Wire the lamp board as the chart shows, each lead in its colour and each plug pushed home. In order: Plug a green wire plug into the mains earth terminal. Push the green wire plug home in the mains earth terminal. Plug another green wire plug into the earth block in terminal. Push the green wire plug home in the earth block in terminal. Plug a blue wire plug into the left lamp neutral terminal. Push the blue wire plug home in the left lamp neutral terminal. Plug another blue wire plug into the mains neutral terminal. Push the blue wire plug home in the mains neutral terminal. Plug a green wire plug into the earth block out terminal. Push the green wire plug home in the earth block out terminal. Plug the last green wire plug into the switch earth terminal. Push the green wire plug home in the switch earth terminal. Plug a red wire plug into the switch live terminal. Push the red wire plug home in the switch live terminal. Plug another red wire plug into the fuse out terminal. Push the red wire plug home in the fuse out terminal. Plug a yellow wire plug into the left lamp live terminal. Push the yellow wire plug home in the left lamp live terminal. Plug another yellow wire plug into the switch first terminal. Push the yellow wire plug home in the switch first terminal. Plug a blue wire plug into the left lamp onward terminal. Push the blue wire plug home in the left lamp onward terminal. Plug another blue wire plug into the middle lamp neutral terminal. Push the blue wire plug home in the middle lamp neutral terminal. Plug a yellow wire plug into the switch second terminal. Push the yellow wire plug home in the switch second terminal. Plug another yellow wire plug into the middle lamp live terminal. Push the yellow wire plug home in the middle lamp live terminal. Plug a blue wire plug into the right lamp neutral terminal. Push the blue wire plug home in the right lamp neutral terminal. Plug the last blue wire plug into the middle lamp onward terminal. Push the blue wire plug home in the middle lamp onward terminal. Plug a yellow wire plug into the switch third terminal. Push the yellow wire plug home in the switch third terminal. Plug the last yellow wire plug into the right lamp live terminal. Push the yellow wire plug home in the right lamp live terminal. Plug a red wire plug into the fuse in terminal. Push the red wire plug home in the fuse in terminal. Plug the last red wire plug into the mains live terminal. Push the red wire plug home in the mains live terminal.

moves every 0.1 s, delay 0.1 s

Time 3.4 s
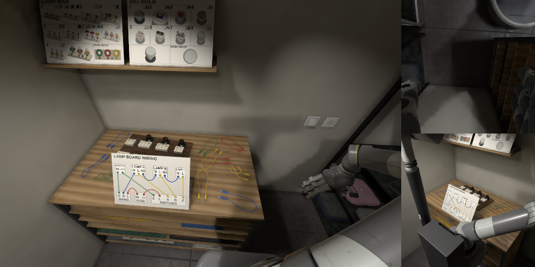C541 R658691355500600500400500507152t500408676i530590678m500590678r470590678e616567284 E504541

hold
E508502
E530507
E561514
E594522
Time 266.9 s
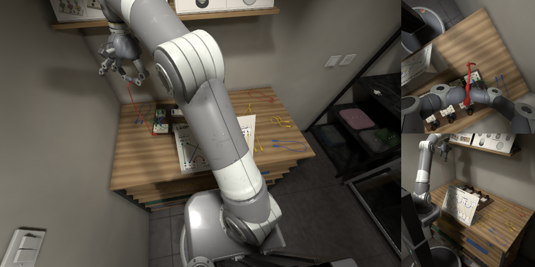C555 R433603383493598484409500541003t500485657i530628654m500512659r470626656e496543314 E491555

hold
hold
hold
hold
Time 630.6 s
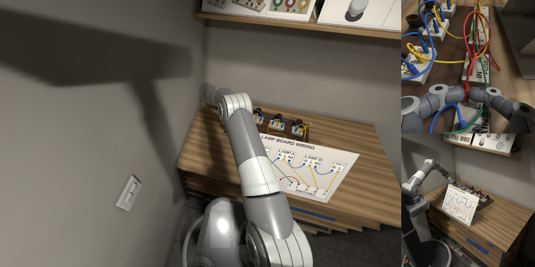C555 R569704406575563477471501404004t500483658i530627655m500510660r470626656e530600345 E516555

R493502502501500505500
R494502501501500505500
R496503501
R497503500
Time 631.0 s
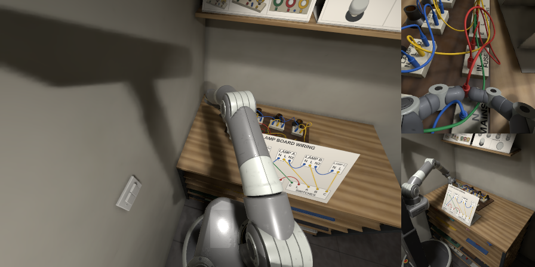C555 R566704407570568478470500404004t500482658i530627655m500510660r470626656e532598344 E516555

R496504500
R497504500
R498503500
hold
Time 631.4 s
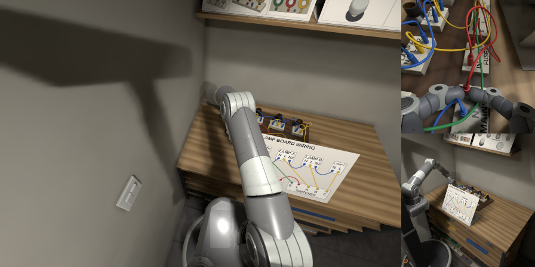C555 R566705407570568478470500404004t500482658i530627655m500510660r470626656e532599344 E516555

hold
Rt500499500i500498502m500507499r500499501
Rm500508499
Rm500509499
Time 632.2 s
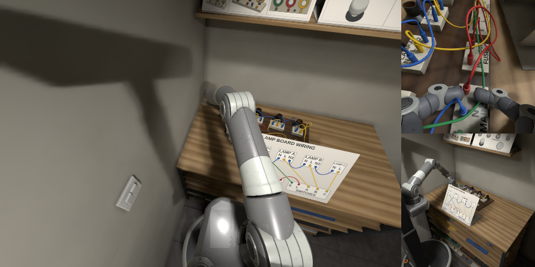C555 R565705407570567478470500404014t500481658i530625657m500519660r470625657e531599344 E516555

R503488499498499491500t500502500m500499500
R503490499498500492500t500504498i500497503m500494497r500497503
R501494500498500495500t500507497i500493506m500490495r500493506
Rt500500499i500500499m500499500r500500499
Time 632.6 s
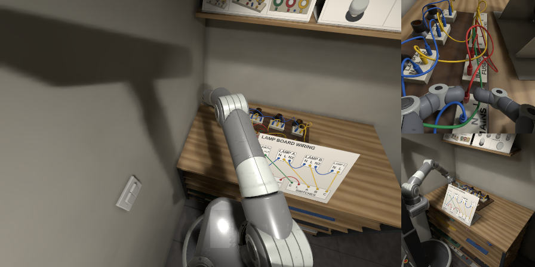C555 R567700406578558476471500404007t500484657i530622659m500514658r470622659e526602344 E516555

R500500499t500497501i500502498
Rm500504503
Rt500496502r500503498
Rt500503501m500497501
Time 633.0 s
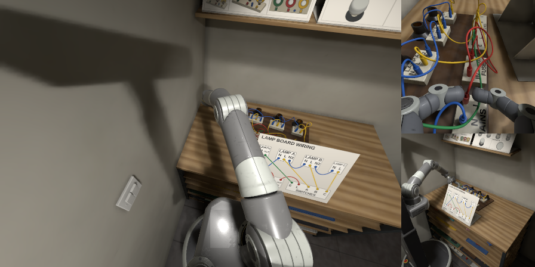C555 R567700406578557476471500404011t500482658i530624657m500516659r470624657e526602344 E516555

Rt500506500m500496500
R500500501m500495500
Rt500505499m500495500
Rt500504500m500495501
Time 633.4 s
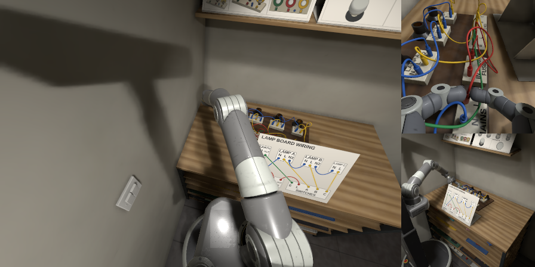C555 R567700407578557476471500404003t500486658i530624657m500512660r470625657e526602344 E516555

Rt500499500m500495500
Rm500498500
R500502500t500504497i500498502m500494496r500498501
R500504500i500495504r500497503
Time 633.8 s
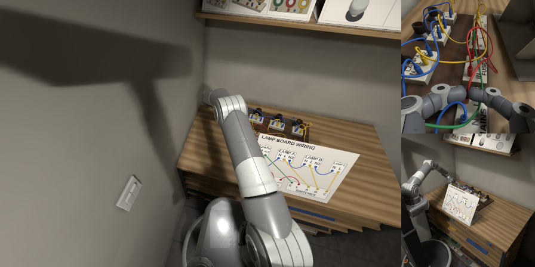C555 R567700407578557476471500404001t500485659i530624657m500509661r470625657e526603344 E516555

R500505500i500494505m500495497r500497503
R500507499r500494505
R500508499t500505498i500495504m500494497r500496503
R500509499i500495504m500493497
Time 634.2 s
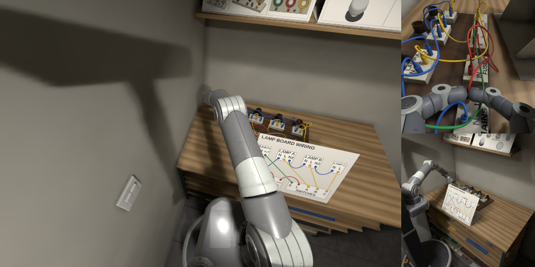C555 R567701407578557476471501404000t500486658i530619662m500509660r470618662e526604344 E516555

R501509499i500495504m500492496r500502499
R501508498t500506498i500496503r500503498
R501509498t500506497i500497502m500491495r500502498
R501510499
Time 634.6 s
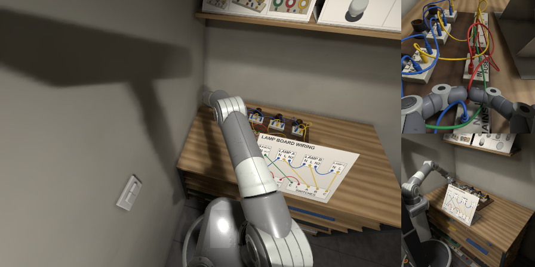C555 R567702407579557477471501404000t500486657i530613666m500509659r470617664e526605345 E516555

Rt500507497i500497502m500489495r500498501
R500510498t500507497i500496502m500488494r500495503
Ri500496503m500487494r500493505
Rt500508497i500496502r500493505
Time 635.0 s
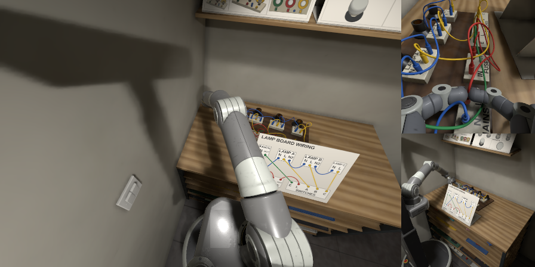C555 R567702408579557477471501404000t500487657i530609669m500510659r470612667e526605345 E516555

R500509498i500497502r500494504
R500505498t500500503i500502498m500496501r500501499
R499499498t500483511i500512492m500516510r500511492
R498490499t500472514i500516489m500532514r500516489
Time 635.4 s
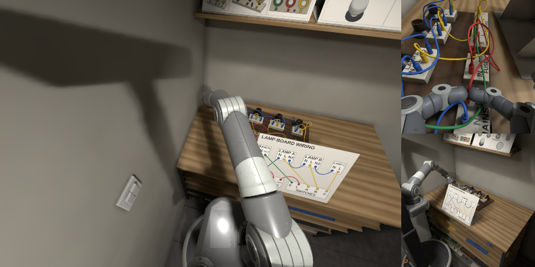C555 R567702407578558477471501404000t500486658i530608669m500510660r470609669e526605345 E516555

R497481500500500501500t500474511i500513490m500533511r500514489
R495470501502500504500t500479505i500508493m500522505e509470496
R494464500502500508500t500489501m500509501e514459492
R491456497503501512500t500493502r500504496
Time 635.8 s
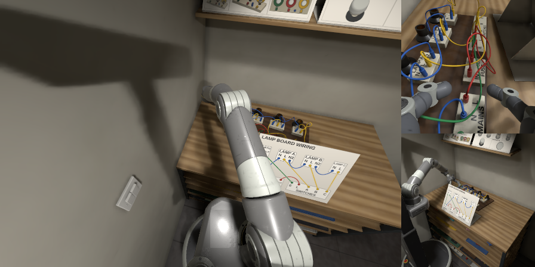C555 R565692407576561478471501404060t500459670i530623658m500542673r470621660e528597343 E516555

R484451492504502514500t500498500
R476449487506503517500
R472451483506503520500t500500499r500503497
R470453481505503519500
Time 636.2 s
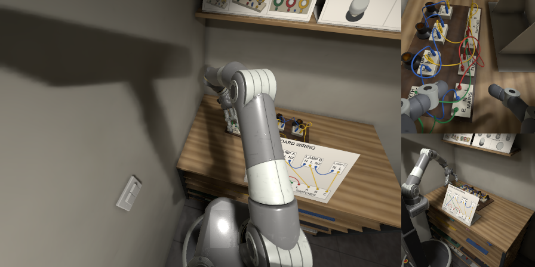C555 R555669402556581482469501405065t500455672i530625657m500544673r470621660e537565330 E516555

R467454480505503517500
R463457480505504515500
R463458480505505515500r500503497
R462460481505505515500
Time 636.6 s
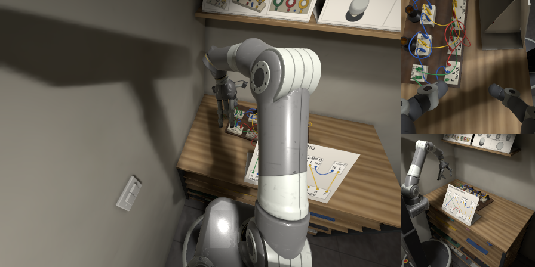C555 R541652394537592487465501406066t500454671i530625657m500544673r470620661e541550319 E516555

R462462481505505515500
R467468483503504512500r500503497
R474475487502503509500
R485487493r500503497
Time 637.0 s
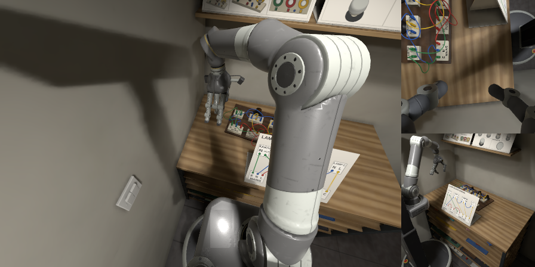C555 R525636387519598492459501409066t500454671i530625657m500544673r470618662e544539305 E516555

Rr500507494
Rr500507494
hold
hold
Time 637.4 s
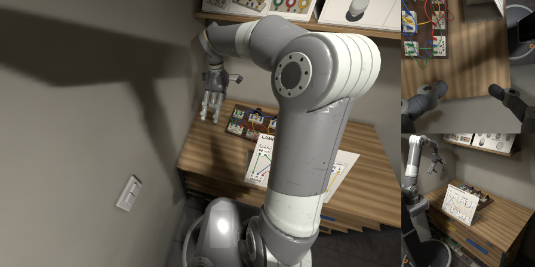C555 R523634385516598492458500409066t500454671i530625657m500544673r470624658e544537302 E516555

hold
hold
hold
hold
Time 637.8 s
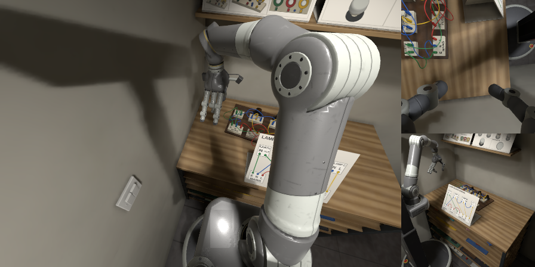C555 R523634385516598492458500409066t500454671i530625657m500544673r470625657e544537302 E516555

hold
hold
hold
hold
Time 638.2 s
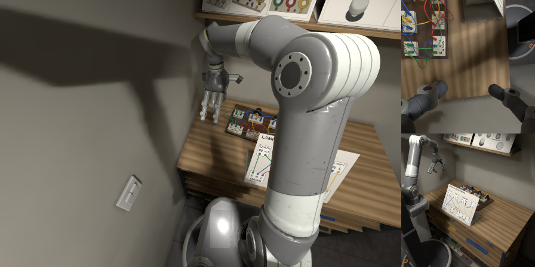C555 R523634385516598492458500409066t500454671i530625657m500544673r470625657e544537302 E516555

done
